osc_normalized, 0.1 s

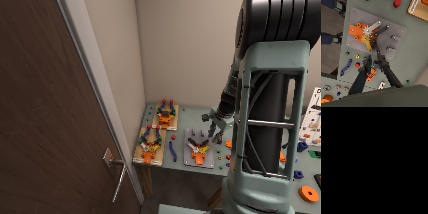R 447 -52 883, 0 0 -100, 83 56 0, 22. Base. Camera -1 146 1536, 68 10 -73, 14 -99 0

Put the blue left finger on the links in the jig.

[-0.042, -0.049, -0.004, 0.000, -0.004, -0.106, 0.68, 0.000, 0.000, 0.000]
